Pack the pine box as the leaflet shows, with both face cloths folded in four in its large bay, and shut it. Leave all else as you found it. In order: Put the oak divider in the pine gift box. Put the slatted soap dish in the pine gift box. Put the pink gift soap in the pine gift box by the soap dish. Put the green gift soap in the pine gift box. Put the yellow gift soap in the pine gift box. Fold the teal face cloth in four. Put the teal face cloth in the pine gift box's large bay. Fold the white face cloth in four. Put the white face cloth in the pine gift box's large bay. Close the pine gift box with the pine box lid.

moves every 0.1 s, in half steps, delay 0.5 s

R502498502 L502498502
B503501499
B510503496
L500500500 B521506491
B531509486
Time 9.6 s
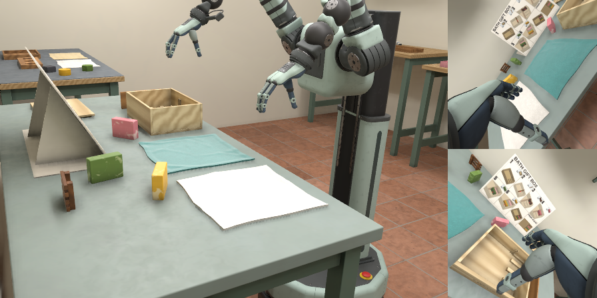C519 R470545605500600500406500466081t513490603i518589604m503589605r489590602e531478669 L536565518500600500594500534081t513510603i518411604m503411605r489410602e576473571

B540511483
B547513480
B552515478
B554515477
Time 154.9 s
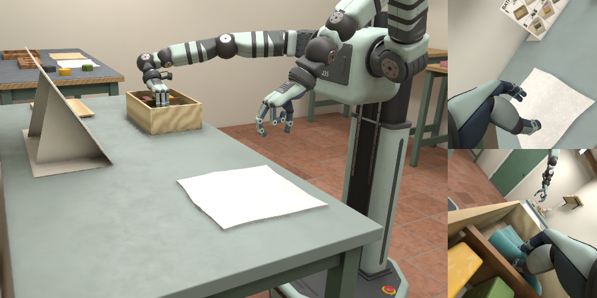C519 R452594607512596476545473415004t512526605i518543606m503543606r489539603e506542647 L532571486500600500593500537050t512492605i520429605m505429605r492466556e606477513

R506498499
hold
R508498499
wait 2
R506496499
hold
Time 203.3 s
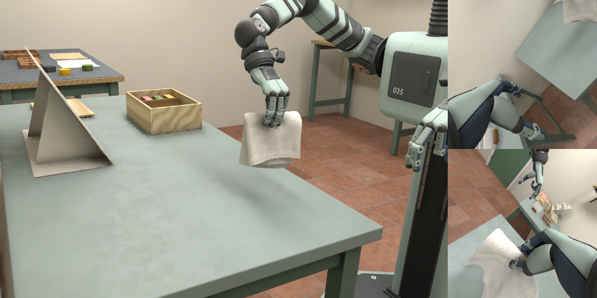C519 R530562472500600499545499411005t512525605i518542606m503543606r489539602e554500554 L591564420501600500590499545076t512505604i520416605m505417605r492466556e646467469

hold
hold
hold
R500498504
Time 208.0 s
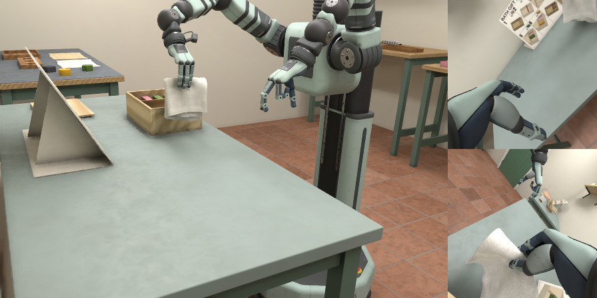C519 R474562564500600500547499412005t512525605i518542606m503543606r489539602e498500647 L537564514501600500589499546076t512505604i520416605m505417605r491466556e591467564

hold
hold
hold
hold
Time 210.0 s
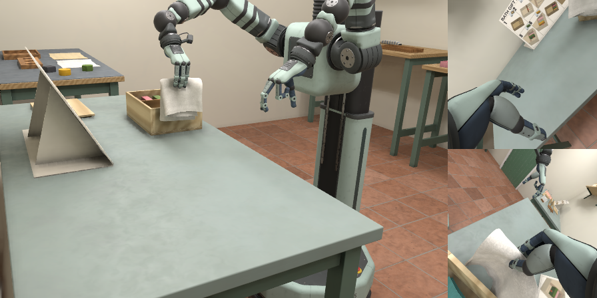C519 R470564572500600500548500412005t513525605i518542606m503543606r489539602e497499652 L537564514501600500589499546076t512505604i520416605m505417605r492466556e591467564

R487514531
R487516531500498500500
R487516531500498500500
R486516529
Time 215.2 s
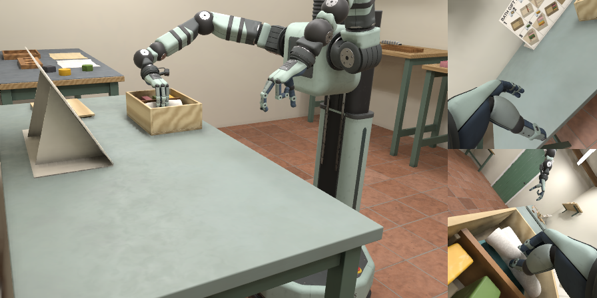C519 R452589607515595474550470419005t513526605i519543606m503543607r489539602e484524678 L537564514501600500589499546076t512505604i520416605m505417605r492466556e591467564

Rt502526490i498485493
Rt501516494i499494497m501499497r499507502
Rt500497499i500513501m500515499r498521502
Rt500483499i501521500m501524499r499529500
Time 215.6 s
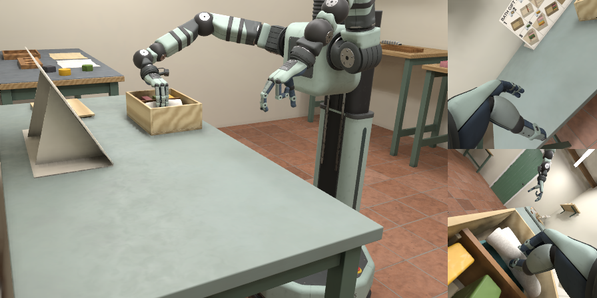C519 R452589607516595473550469419005t513526605i519543606m503543607r489539602e484525679 L537564514501600500589499546076t512505604i520416605m505417605r492466556e591467564

Rt500480500i499523499m501520499r501524499
Rt500483500i499518498m501515499r502513498
Rt500493500i500509499m500507499r502506499
Rt500499500i500503500
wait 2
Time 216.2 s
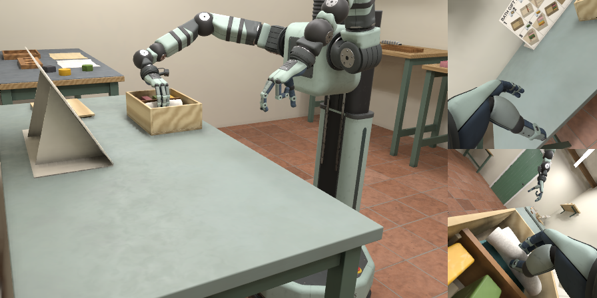C519 R452589607516595473550469419020t512523605i518554607m503556606r487557604e484525678 L537564514501600500589499546076t512505604i520416605m505417605r492466556e591467564

hold
hold
hold
hold
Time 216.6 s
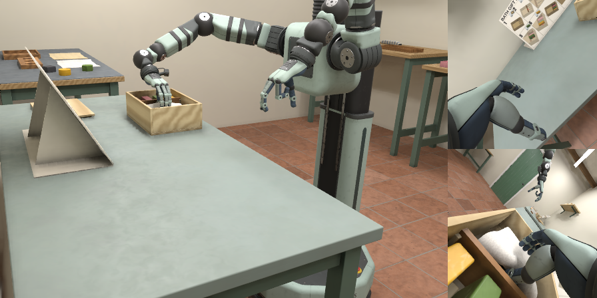C519 R452589607516595473550469419051t512508605i517571605m503571605r490571602e484525678 L537564514501600500589499546076t512505604i520416605m505417605r492466556e591467564

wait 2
R504496500
hold
R502494500
R502492502
R502488502
R502486502
R502484500
R504482500
R504478500
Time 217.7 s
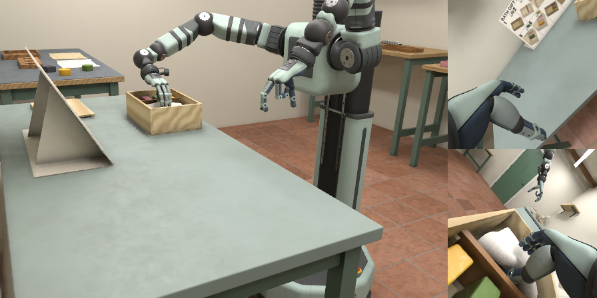C519 R452589607516595473550469419050t512508605i517571605m503571605r490571602e484525679 L537564514501600500589499546076t512505604i520416605m505417605r492466556e591467564

R502476500
R502476500
R502478500
R504482502
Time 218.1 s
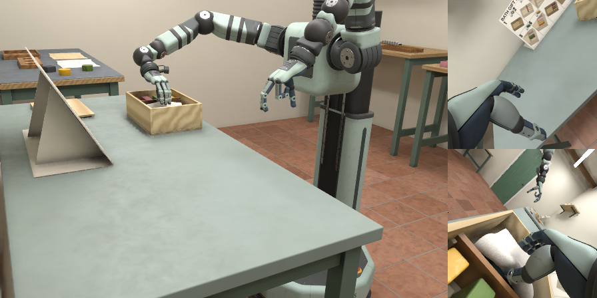C519 R452586607516595473550469419050t512508605i517571605m503571605r490571602e484523679 L537564514501600500589499546076t512505604i520416605m505417605r492466556e591467564

R502488502
hold
R502498500
hold
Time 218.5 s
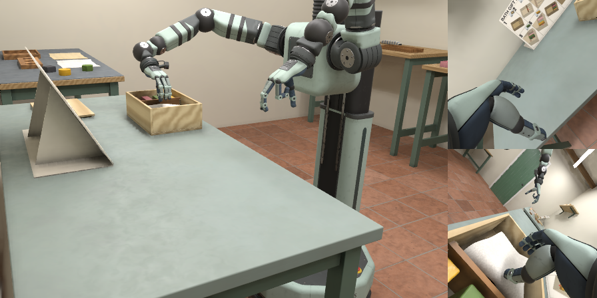C519 R452582607516595473550469419050t512508605i517571605m503571605r490571602e485521680 L537564514501600500589499546076t512505604i520416605m505417605r492466556e591467564

hold
hold
R504492500502502502500
R504486500504504504500
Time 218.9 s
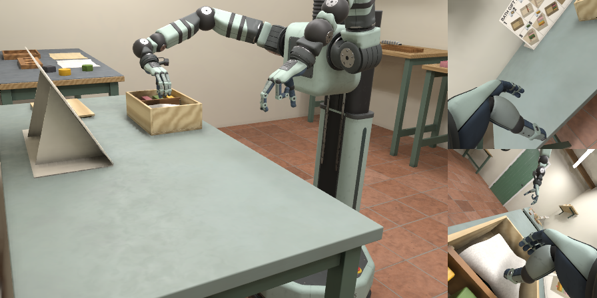C519 R452579607516595473550469419050t512508605i517571605m503571605r490571602e485520680 L537564514501600500589499546076t512505604i520416605m505417605r492466556e591467564

R504474498508508505500
R503464494511512507500
R503456490515518509500
R503456488517524509500
R501458486517528507500e522452496
R501462484517530507500e521458492
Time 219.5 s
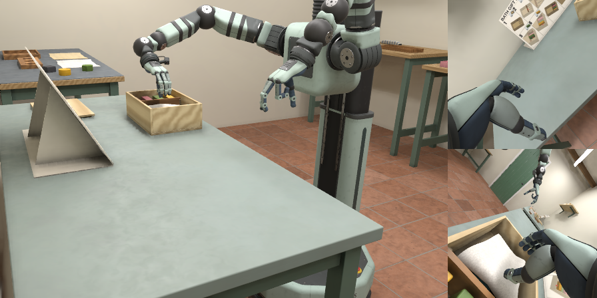C519 R452579607515595474550470419050t512508605i517571605m503571605r490571602e486518680 L537564514501600500589499546076t512505604i520416605m505417605r492466556e591467564

R501470484514530505500
R501476484512530505500
R501484486510526503500
R501490488508522501500
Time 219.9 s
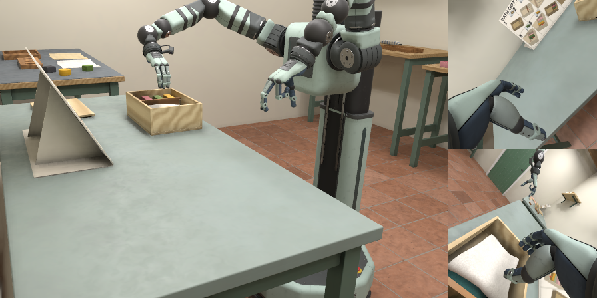C519 R452571606507598483540481410050t512508605i517571605m503571605r490571602e490507680 L537564514501600500589499546076t512505604i520416605m505417605r492466556e591467564

R501494492504516500500
R501496494500510500500
R502498498
hold
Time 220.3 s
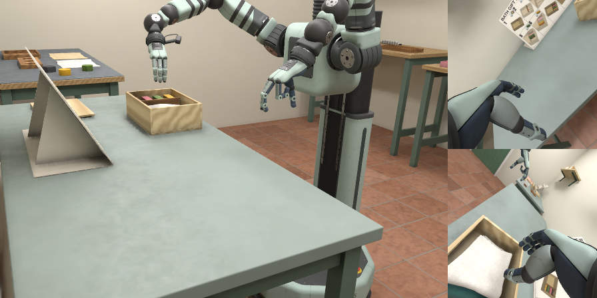C519 R451564603501600492520492402050t512508605i517571605m503571605r490571602e494499678 L537564514501600500589499546076t512505604i520416605m505417605r492466556e591467564

hold
B501498500
B505491500
B511480500
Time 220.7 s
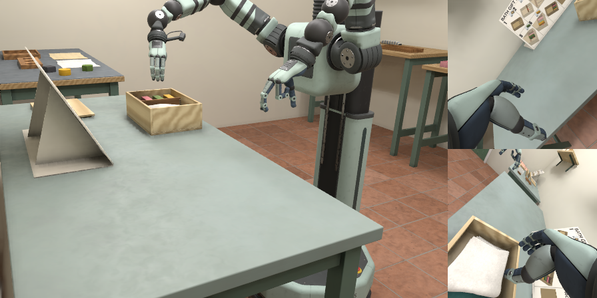C519 R451563601500600496507496400050t512508605i517571605m503571605r490571602e496496677 L537564514501600500589499546076t512505604i520416605m505417605r492466556e591467564

R496502504500500500500 B517468500
B522459500
B527452500
B530446501
B531442501
